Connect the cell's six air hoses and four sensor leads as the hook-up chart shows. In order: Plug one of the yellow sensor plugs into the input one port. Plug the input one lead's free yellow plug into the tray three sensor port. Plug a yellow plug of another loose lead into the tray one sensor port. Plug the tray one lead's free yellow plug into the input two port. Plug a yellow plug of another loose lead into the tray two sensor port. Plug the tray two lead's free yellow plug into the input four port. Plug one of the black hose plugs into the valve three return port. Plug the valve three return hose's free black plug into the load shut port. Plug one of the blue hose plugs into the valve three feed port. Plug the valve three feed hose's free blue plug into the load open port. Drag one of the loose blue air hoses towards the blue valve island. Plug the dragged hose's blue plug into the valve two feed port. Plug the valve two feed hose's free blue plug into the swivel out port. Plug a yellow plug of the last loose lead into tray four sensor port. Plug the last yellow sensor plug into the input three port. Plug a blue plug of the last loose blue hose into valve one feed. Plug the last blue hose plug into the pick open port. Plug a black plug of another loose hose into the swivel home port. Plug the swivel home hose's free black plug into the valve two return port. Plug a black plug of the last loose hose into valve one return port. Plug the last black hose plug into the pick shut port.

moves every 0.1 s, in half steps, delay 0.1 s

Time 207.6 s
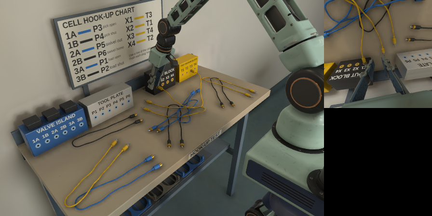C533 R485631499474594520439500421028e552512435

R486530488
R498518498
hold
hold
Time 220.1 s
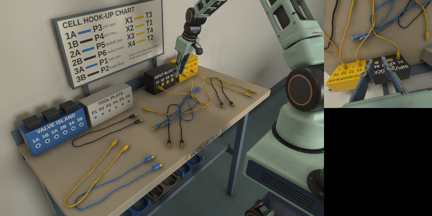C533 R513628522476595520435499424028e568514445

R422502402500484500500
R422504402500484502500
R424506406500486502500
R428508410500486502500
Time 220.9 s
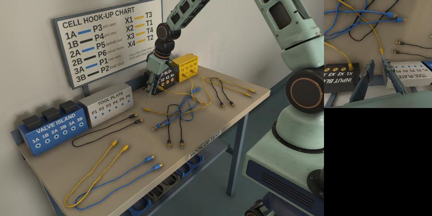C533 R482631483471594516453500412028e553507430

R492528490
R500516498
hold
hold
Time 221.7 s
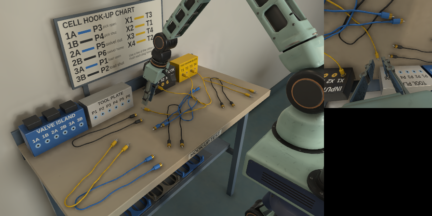C533 R480639479471594516452500412026e550510431

R502546500502504500500
R502538500
R500530498500502500500
R500516500
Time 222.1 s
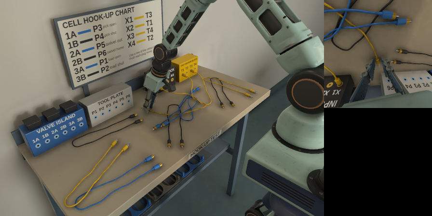C533 R480648479471594517450500413025e545514433

hold
R500504500500500500475
hold
hold
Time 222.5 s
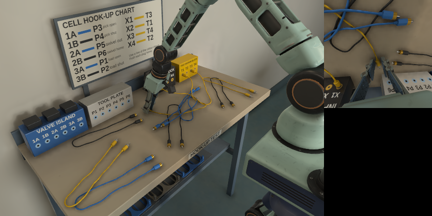C533 R480649479471594517450500413020e545515433

hold
hold
hold
hold
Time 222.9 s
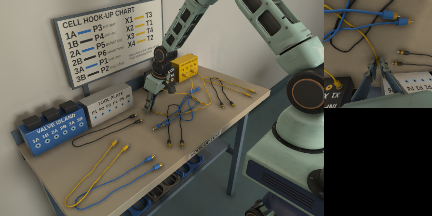C533 R480649479471594517450500413013e545516433

hold
hold
hold
hold
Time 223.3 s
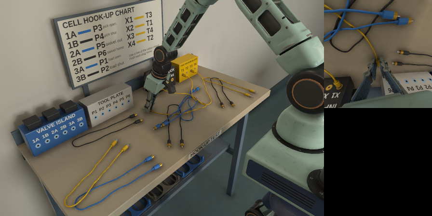C533 R480649479471594517450500413013e545516433

hold
hold
hold
hold
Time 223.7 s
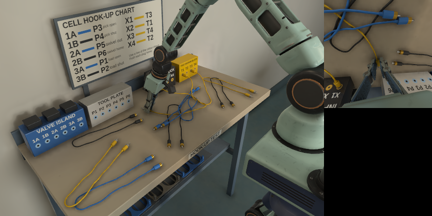C533 R480649479471594517450500413013e545516433

hold
hold
hold
hold
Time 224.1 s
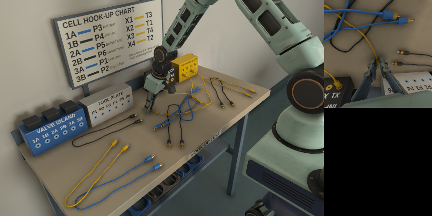C533 R480649479471594517450500413013e545516433

R500484500
R500464500
R508438504500502500500
R520422508500506500500
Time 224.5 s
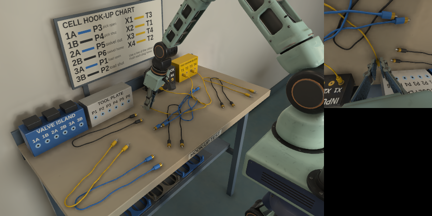C533 R480644479471594517450500414013e546513432

R544416518500512500500
R568420530500516500500
R582438546500518500500
R586462562498520500500
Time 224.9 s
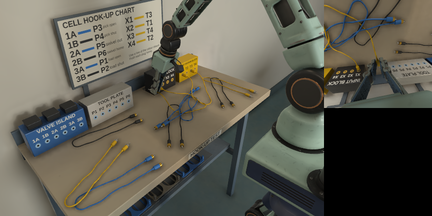C533 R491626484472594520442500419013e556503425

R574498580498520500500
R556526592500518500500
R534546588502514498500
R516552574502510498500
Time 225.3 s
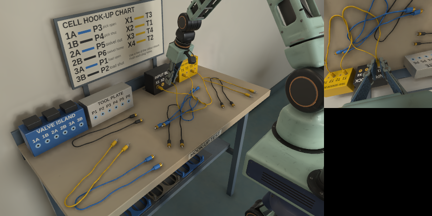C533 R506627502475594523431499428013e563503431

R500552556
R488548540
R484538524
R486526512
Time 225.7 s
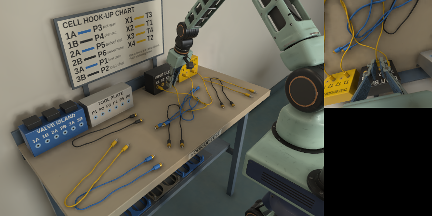C533 R506638513477594524429500430013e560513441

R494512506
hold
hold
hold
R498500500
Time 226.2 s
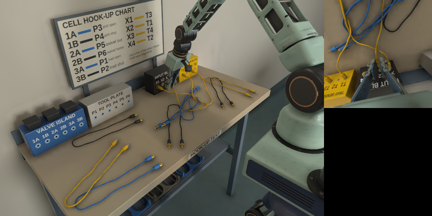C533 R505640515477594525429501430013e558516443

R496502504
R494504508
R494502508
R492500508
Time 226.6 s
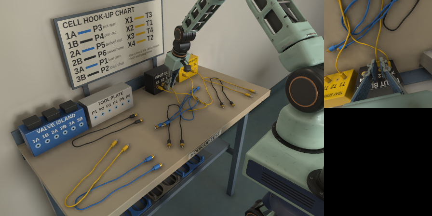C533 R504641516477594524429500430013e558517443

R492498508
R490500510
R488500510
R488500510
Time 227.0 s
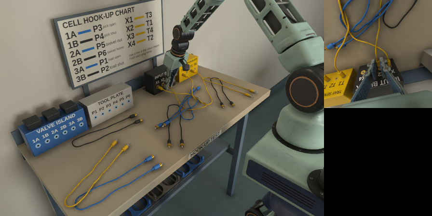C533 R502641517477594524429501430013e557519444

R488500510
R486500514
R484502516
R482500518
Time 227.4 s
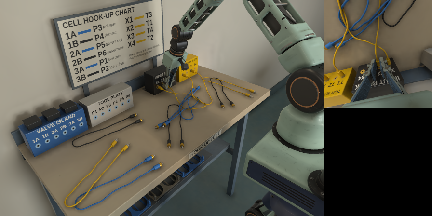C533 R502641518478595523429500430013e556520445

R482500518
R484498516
R482500518
R480500520
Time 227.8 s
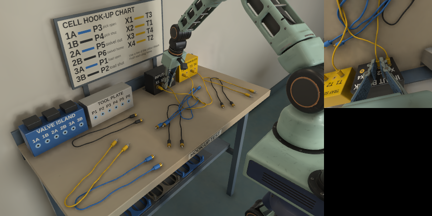C533 R501641518478595522429500430013e555521445

R478500522
hold
R498504502500500500500
hold
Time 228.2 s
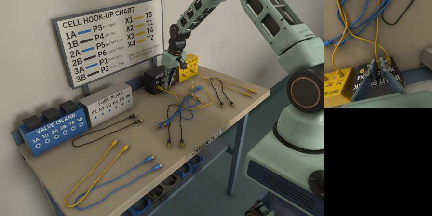C533 R501641519479595522429500430013e555522446

hold
hold
hold
hold
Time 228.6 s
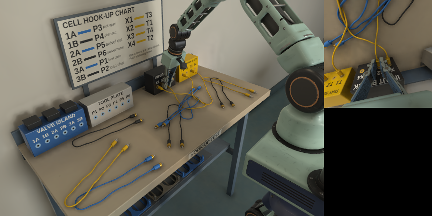C533 R501641519479595522429500430013e555521445

R498504502
R500504500
hold
hold
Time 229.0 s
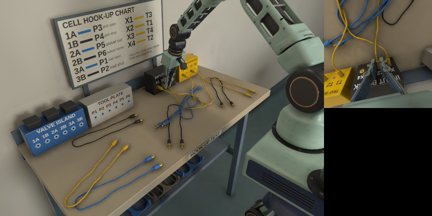C533 R501641519479595522429500430013e555521445

hold
hold
hold
R500504500500500500512
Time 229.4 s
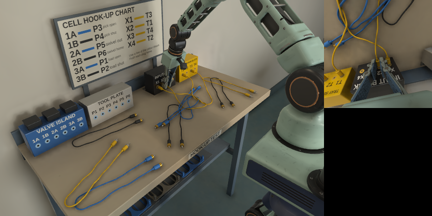C533 R501641519479595522429500430013e555521445

hold
hold
hold
R500498500
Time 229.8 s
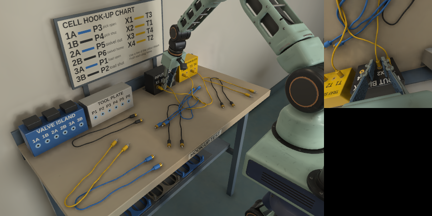C533 R501641519479595522428500430025e555521445

R504484496
R508464488
R502448466500502500500
R492444440500506500503
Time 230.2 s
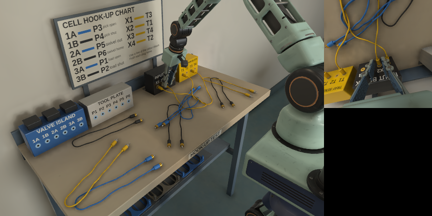C533 R502636517479595522428500430025e556518444

R476458414500518498500
R462474394500530498500
R450490384500540500500
R450498382500546500500
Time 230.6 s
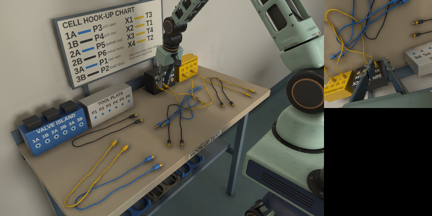C533 R495628497482595526418500443028e551507428

R450502384500548498500
R448502388500548498500
R446502384502548500500
R448502384502548500500
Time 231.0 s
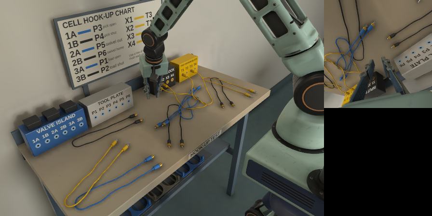C533 R484628471492595531403500476028e537504405

R450502382500548498500
R446502380500548498500
R448504382502548498500
R448504384502548498500
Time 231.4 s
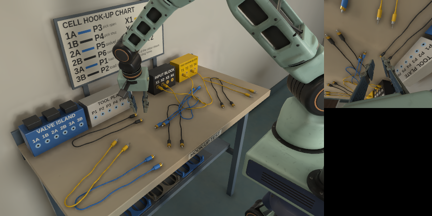C533 R473628446504594533401501512028e527508383

R452508392502542500500
R458512406500536500500
R466518424500526500500
R474526440500514500500
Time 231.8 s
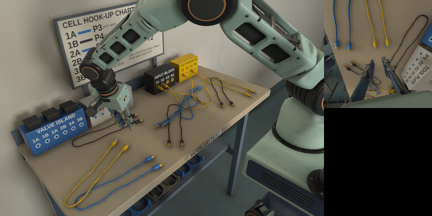C533 R462630423515594531409500541028e520517368

R486530466500506500500
R494528486
R498518498
hold
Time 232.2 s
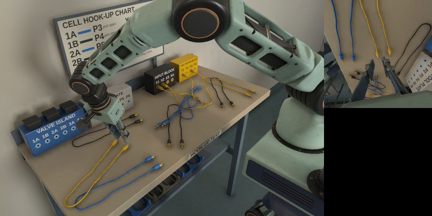C533 R460636417516594531411501545028e516523364

R500500500
hold
R500500502500500500497
R498514502500504500500
R496528502500508500500
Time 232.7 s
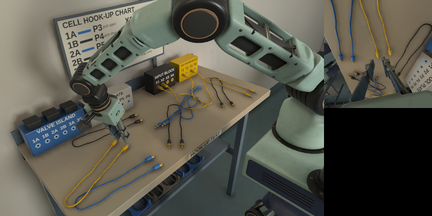C533 R460636417516594531411501545027e516523364

R496540500500508500500
R496546500500508500500
R498542500500506500500
R500532502
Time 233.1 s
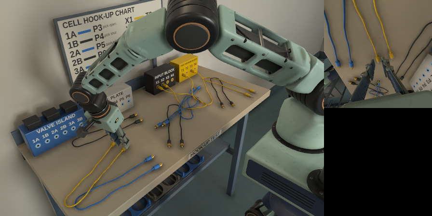C533 R459644417518594530414501551025e512530365

R500518500
R500506498500500502500
hold
hold
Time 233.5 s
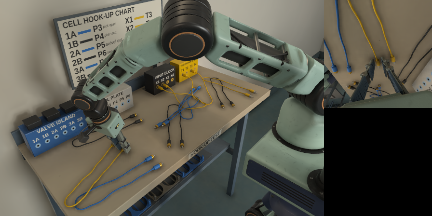C533 R459649417518594530414500552025e510532365

hold
R500502498498500500490
R500502498498500500490
R500502498500500500475
hold
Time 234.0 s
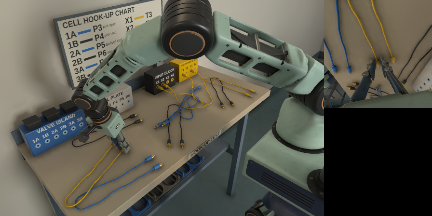C533 R459649417518594529414500552014e510532365

hold
hold
hold
hold
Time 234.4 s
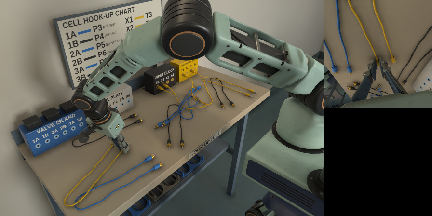C533 R459649417518594530414500552013e511532365

hold
hold
hold
hold
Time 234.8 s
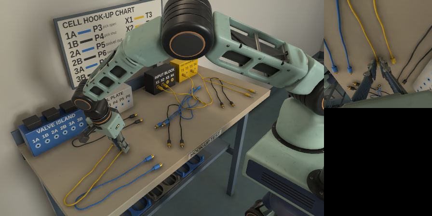C533 R459649417518594530414500552013e511532365

hold
hold
hold
hold
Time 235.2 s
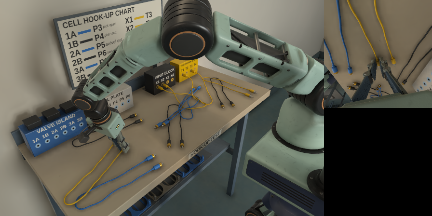C533 R459649417518594530414500552013e511532365

hold
hold
hold
hold
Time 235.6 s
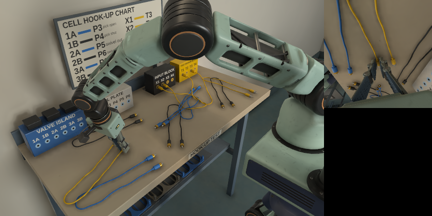C533 R459649417518594530414500552013e511532365

R500482500
R500458504
R510434516500498500500
R522422532500494498500
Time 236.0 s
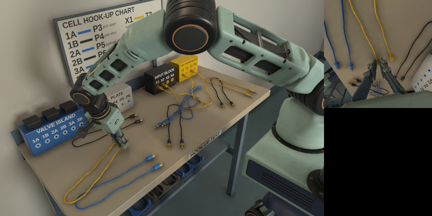C533 R459643417518594530414500551013e512529365

R538422558500486498500
R554428580500478500500
R562440594498470500500
R566446600500466498500
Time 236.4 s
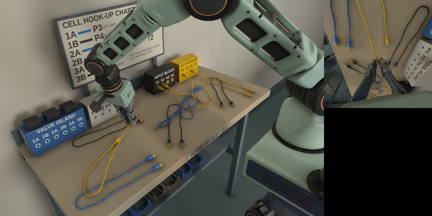C533 R468626431513594532408500539013e521515370

R566454598500468498500
R566454598500466500500
R566454600500466500500
R566456600502466500500
